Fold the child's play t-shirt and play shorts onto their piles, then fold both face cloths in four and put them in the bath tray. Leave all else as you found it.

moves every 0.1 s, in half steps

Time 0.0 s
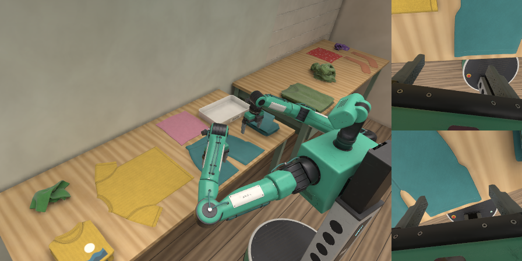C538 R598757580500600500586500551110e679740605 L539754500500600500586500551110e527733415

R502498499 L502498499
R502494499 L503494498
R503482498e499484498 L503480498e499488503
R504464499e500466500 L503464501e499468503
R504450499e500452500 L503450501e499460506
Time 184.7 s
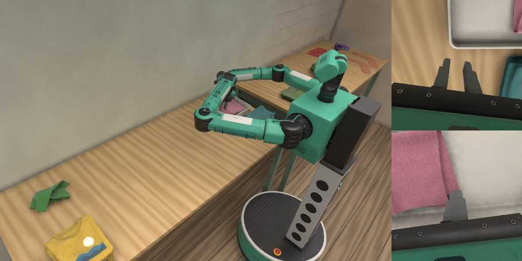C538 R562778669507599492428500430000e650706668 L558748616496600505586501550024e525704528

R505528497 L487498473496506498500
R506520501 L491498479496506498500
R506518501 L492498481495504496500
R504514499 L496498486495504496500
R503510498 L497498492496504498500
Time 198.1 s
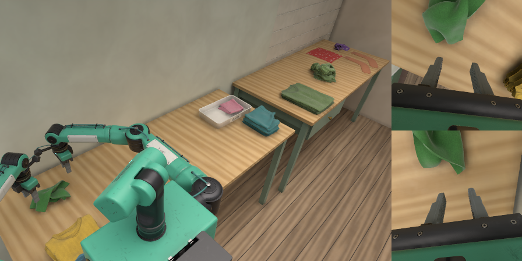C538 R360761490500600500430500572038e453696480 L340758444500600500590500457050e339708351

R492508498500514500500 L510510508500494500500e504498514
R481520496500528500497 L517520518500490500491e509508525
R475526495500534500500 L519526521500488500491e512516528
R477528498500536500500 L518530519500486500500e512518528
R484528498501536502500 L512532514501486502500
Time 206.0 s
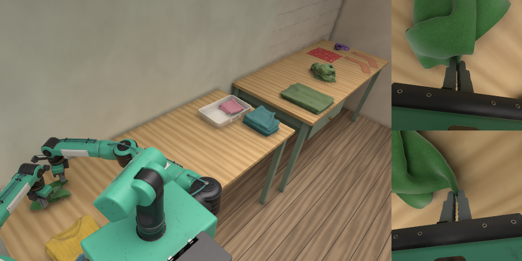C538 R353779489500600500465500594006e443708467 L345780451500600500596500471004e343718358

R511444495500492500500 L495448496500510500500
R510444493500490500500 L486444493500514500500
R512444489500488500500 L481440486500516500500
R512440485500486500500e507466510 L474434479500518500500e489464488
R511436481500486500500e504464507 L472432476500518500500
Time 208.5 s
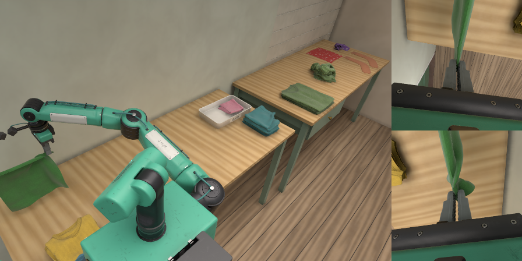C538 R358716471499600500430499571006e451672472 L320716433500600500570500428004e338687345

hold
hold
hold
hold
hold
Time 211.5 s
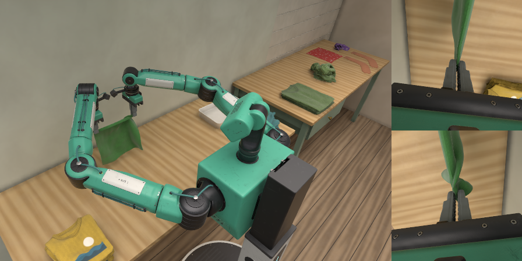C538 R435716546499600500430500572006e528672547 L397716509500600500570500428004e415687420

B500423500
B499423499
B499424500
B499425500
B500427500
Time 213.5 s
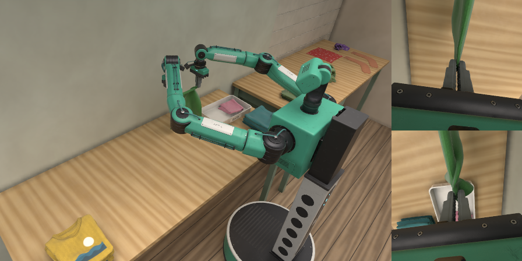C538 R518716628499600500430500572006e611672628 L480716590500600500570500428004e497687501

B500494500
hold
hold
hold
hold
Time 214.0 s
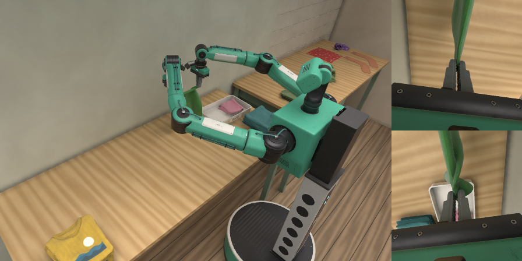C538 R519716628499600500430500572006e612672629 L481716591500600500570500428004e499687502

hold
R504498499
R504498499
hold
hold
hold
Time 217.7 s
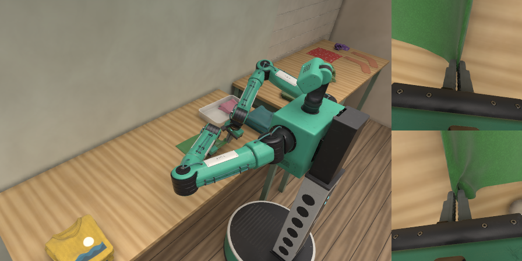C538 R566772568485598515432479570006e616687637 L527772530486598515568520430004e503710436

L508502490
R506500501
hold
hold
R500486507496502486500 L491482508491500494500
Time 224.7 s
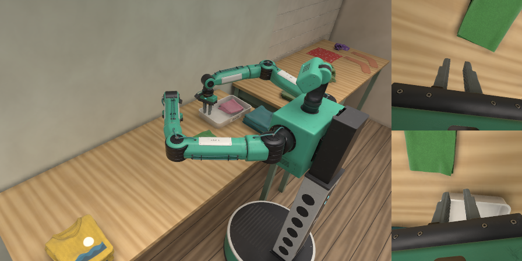C538 R535755615506600493419509558024e621689642 L485755565506600494581491442024e494704476

hold
L504496499
hold
hold
R503498498498486501522 L531498506502486503522
R501498494498472501500 L557498510506472506500
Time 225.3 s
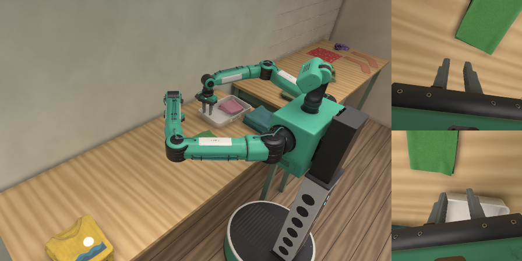C538 R535755614506600493417509555034e621689642 L487755566506600495583492445025e494704476

R503500493498466501500 L569500510506466506500
R502500492497466502500 L568500508506466506500
R502502492497466502500e491504494 L566500509506466506500
R502502492497466502500 L567498511507466507500e499498503
R502500492497466502500 L565496512507466507500
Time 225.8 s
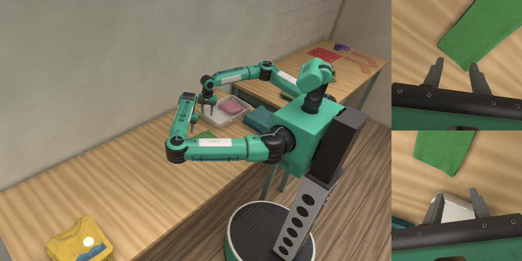C538 R534756612507599493403509524046e620690641 L506756568499600502597501476046e494706475

R503502491497466502500 L565496512506466506500
R503502491497466502500 L562498514508466504500
R503502491497466502500 L560500515508466504500
R503500491497466502500 L562498517508466504500
R504500488497466502500 L563500518507466503500
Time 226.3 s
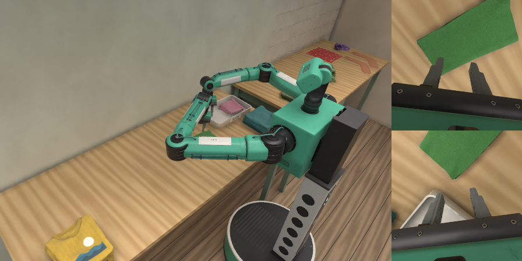C538 R535757610508599492401507492046e619693641 L521756572493599508600506507046e495706480

R503504486494466502500e494506494 L566502523506466501500
R503510483492466503500 L570508526507466500500
R503514483491466501500 L574514528509466499500
R502516482491466501500 L575520527509466499500e508518552
R502518482491466501500 L572520529509466499500e512518557
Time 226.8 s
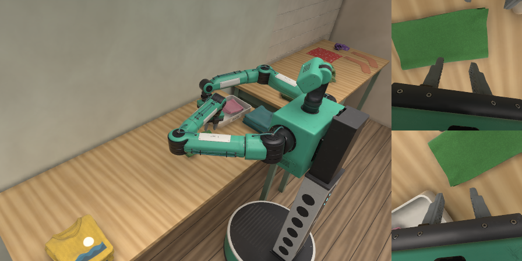C538 R535760605510599487408504462046e618696640 L539759579490599512593505538046e496710492

R505520482491466501500 L566520531509464499500e515518562
R506524484493466500500 L554524527509464499500
R504526488494468502500 L539528519509468499500
R504528492494474502500 L524532511506474498500
R504536495496480501500e493520493 L512536504504480499500
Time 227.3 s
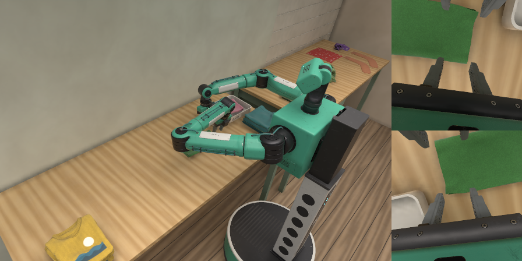C538 R535768602513598484422501438046e616702639 L550767585487598515578501562046e499716503

R503546501 L504546499
R503550501 L501550497
R504534502 L498536497500500500500
L500512500
hold
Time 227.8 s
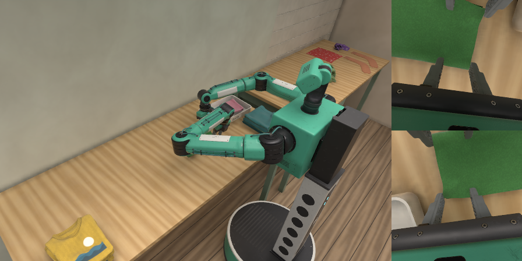C538 R535776602514598484424501436046e616706638 L550776584487598516576500565046e500721503

R503498498
hold
hold
L500498500
L500500500
L500500500
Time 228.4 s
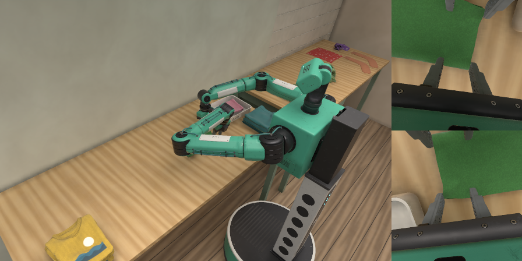C538 R535776602514598484424501436046e616707638 L549776584487598516576500565046e500722503

hold
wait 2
R499512496 L502512499
R496526493 L502528499
R496532493 L500534500
R497528495 L500530500
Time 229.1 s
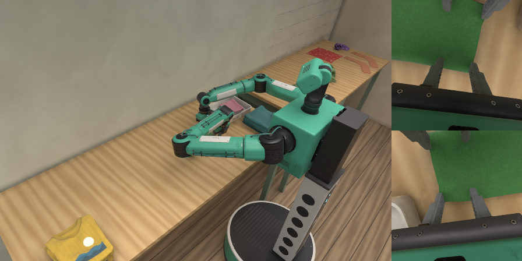C538 R534781601514598484423501436046e615709636 L549781584487598515576500565046e501724502

R501524497 L502524499
R502520496 L502520499
R502516496 L502516499
R502514496 L503514501
hold
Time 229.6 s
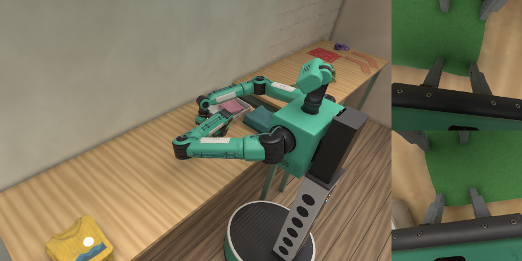C538 R534785601514598484423501436046e614712635 L549785584487598516576500565046e501727501

L502508499
Le500498500
hold
hold
R502508499500498500497 L502508499500500500497
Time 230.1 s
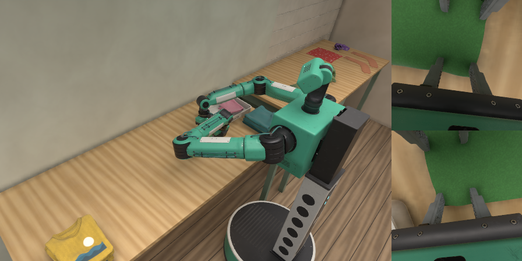C538 R534785601513598485423500436046e614712635 L549785584486598516576500565046e501726502

R501508497 L503508498
L503508498499500498497
R501508497499500498497 L502508496
L501508494499500498497
R501508497500502500497 L499508496
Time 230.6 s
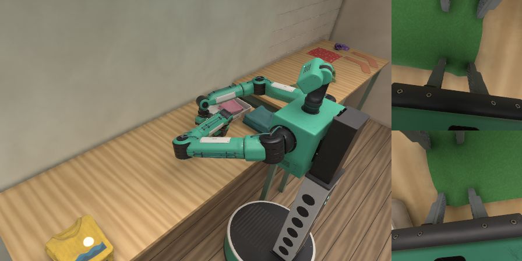C538 R534785600514598484424500435040e613712635 L549785584487598516576500564038e501726501

R498508497 L499508496500500500497
R499508498500500500497 L498508494
L498508494498500501497
R501508497500500500497
L501508494499500498497
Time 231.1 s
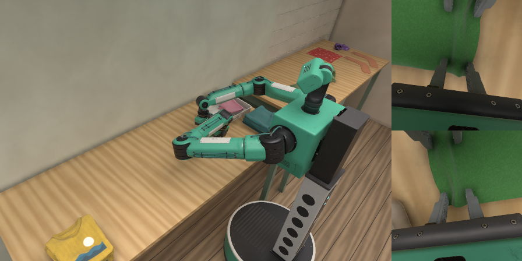C538 R533785600513598484424500435031e613713634 L548785584486598516577500564032e501726501

R499508498500500500497
L498508494499498498497
R500508500500500500497
R497508499 L499508496498500501497
R497508499500500500497 L499508496
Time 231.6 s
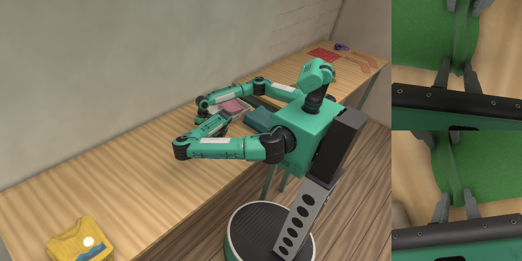C538 R532785600513598484424500435025e613713634 L548785583486598517576500565024e501726500

R497506499 L499508496497500499497
R497506499500500500497 L498508494
L498508494499500498497
R499508498500502500497
L499506496498500501497
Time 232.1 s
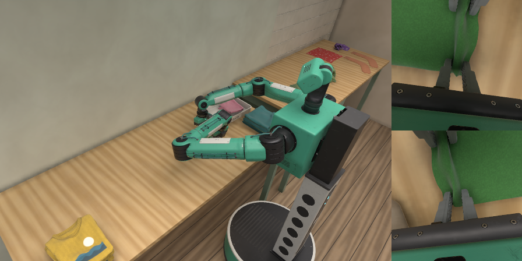C538 R532785599514598484424500435018e612713633 L547785583487598517576499565019e500726499

R501508497500500500497 L498506494
R499510498 L498506494497500499497
R499508498501500502497
R499508496 L498506494500500500497
R501508497500500500497
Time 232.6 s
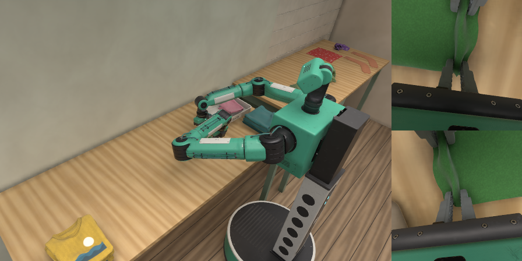C538 R531785599513598484424500435014e612713633 L547785582487598516576500564014e500726498

R501508497
Re494502494
hold
hold
R502498499500500500494 L500496493497498499494
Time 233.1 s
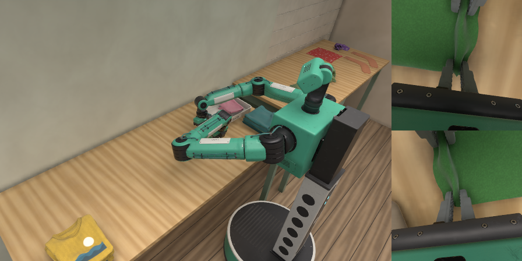C538 R531785599514598484424500435013e611712632 L547785582486598517576499564014e500726498

R502484499500498500500 L499482491
R501470502500498500496 L499468491
R501456502501498502500 L501456494500498500500
R502444503 L503444501
R500434507500500500497e499464503 L503438505500498500495e496466512
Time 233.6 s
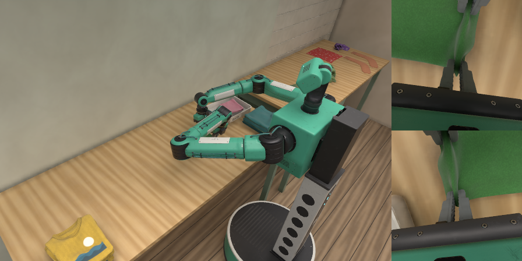C538 R531777598514598485425500434008e612708634 L546777581486598516575500566011e499722497

R499426513e502458503 L501430512
R497416517e502454503 L496420515
R496412519e501456502 L495414518e496480512
R494408523e497458499 L496412522e502454528
R493410529500498500500e499456496 L497416531
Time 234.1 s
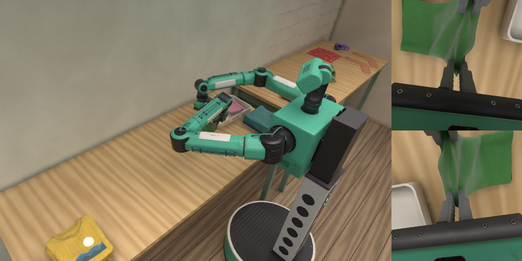C538 R529756603514598484425500434008e612696635 L544756585487598516575499566010e498712502

R494416535 L497420538
R496416544 L499420546
R496418551500498500500 L503418551498498501500
R499424556 L502424554
R505436559501498502500 L502436554500498500500
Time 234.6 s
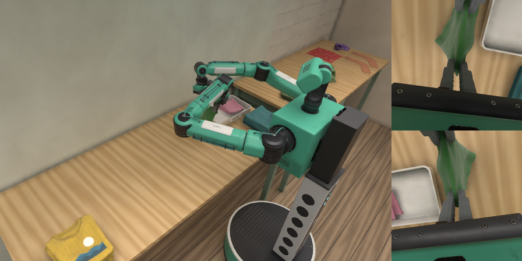C538 R528736614515598484426500433008e613687634 L543736598486598515575500567010e501699513

R508448559 L506446556
R510460558e504478499 L512456557
R514466560e503480501 L514464558
R516468564 L518468560
R519470564 L522474562
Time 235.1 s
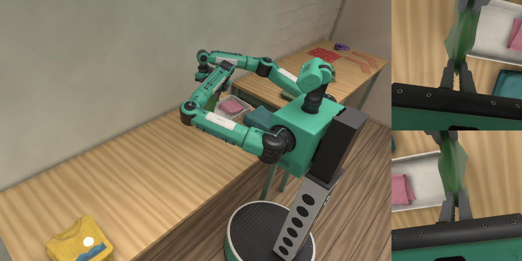C538 R530725630514598484426500433008e615681636 L545724613487598515574500567010e508693527

R524474565 L525480563
R525482567 L524488565e542486559
R526490564 L524492565e543484553
R518496541 L516496542e530494538
L507500514e512500514
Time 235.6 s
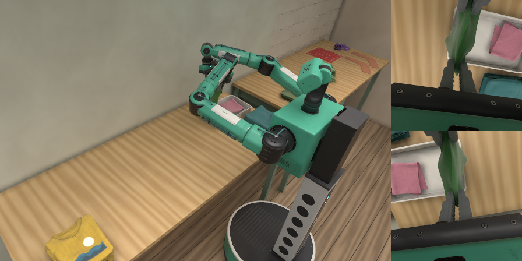C538 R536721646514598484426500433008e619680639 L551721628486598515574500567010e518689540

R501496497 Le501500502
hold
R501498497
hold
hold
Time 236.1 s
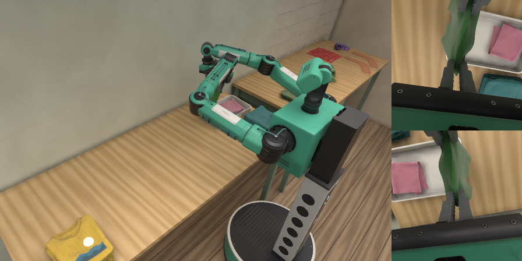C538 R536721646514598485426500433008e619680639 L551721629486598515574500567010e518688540

hold
hold
hold
hold
hold
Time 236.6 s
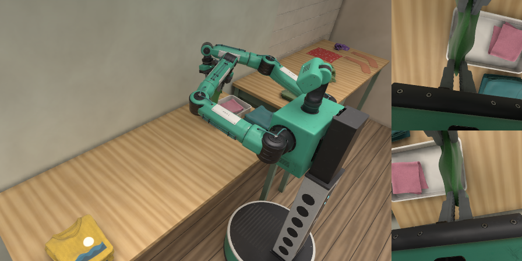C538 R536721646514598485426500433008e619680639 L551721629486598515574500567010e518688540

hold
hold
hold
hold
B500496500
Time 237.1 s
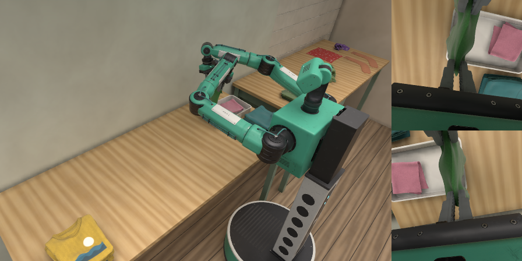C538 R536721646514598485426500433008e619680639 L551721629486598515574500567010e518688540

B500485499
B499469499
B499455499
B499446498
B499444498
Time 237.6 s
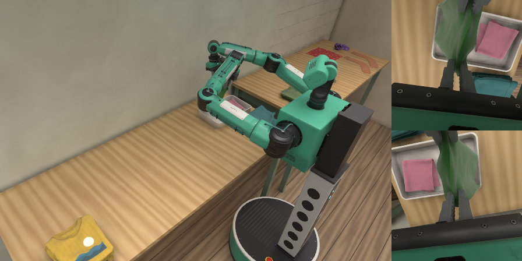C538 R549721659514598485425500433008e633680651 L564721642486598516575500567010e531688553

B499447498
B499455499
B499468499
B499484499
hold
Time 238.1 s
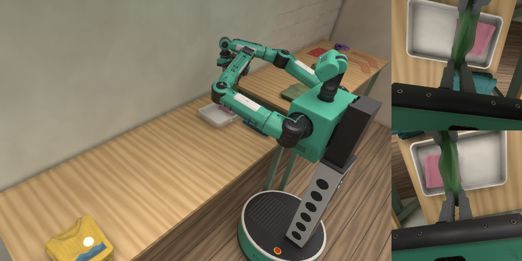C538 R565721674514598484425500434008e648680665 L580721656486598515575500566010e545688566

hold
hold
hold
hold
hold
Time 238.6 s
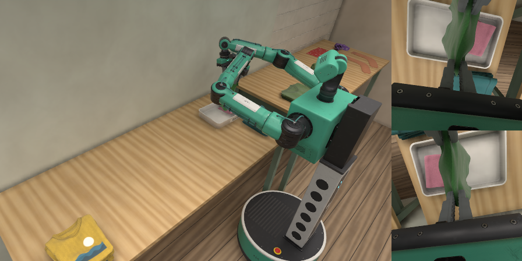C538 R564721673514598484425500434008e648680665 L579721656486598515575500566010e545688567

hold
hold
hold
hold
R503498498
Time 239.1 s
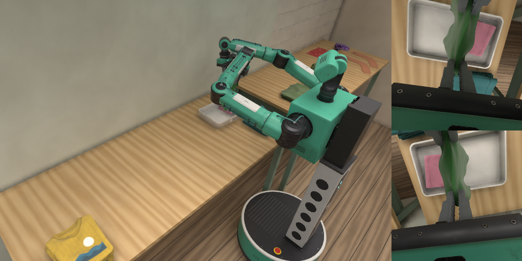C538 R564721673514598484425500434008e648680665 L579721656486598516575500566010e545688567

hold
hold
hold
hold
hold
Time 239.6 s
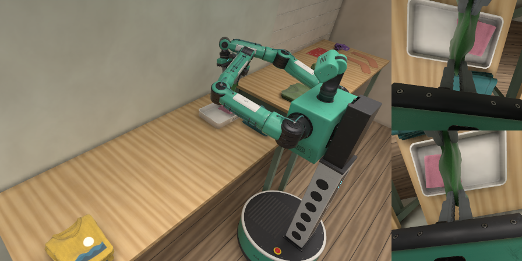C538 R564721673514598485425500434008e648680665 L579721656486598515575500566010e545688567

hold
hold
hold
hold
hold
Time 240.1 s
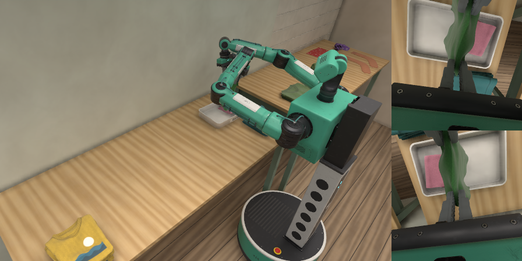C538 R564721673514598484425500434008e648680665 L579721656486598515575500566010e545688567

hold
hold
hold
hold
hold
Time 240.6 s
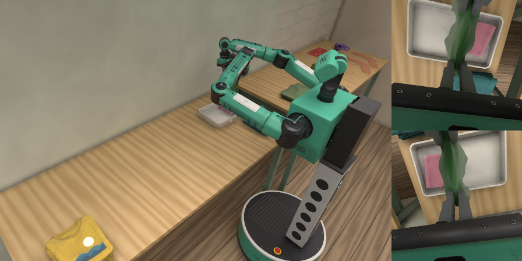C538 R564721673514598485425500434008e648680665 L579721656486598515575500566010e545688567

hold
hold
hold
hold
hold
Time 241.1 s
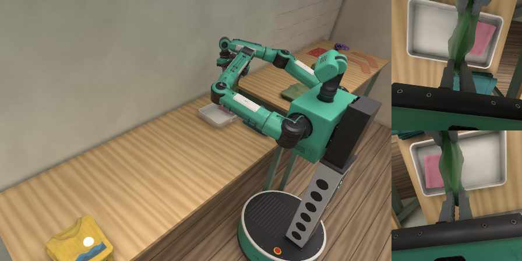C538 R564721673514598485425500434008e648680665 L579721656486598515575500566010e545688567

hold
hold
hold
hold
hold
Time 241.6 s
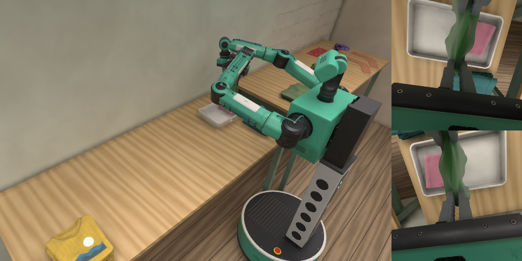C538 R564721673514598485425500434008e648680665 L579721656486598515575500566010e545688567

hold
hold
hold
R507518500 L508518502
R511538502 L514536503
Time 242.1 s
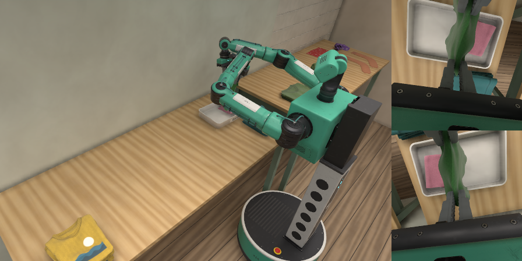C538 R565722673514598485425500434008e649681665 L580723656487598516575500566010e545689567

R512550504500498500500 L514548503500498500500
R508546504 L510544501
R502544496 L503544493
R495538489 L495540489
R487532484 L488538482
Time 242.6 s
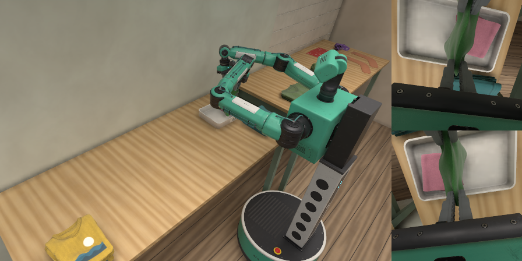C538 R566734673514598484426500433008e650688668 L581734656486598515574500567010e545696567

R478530478e472514480 L482534473
R471528471e465512473 L473532467
R465528466e461516466 L466530463
R463530462 L463530462
R466532463499500503500 L460530462498500501500e476512463
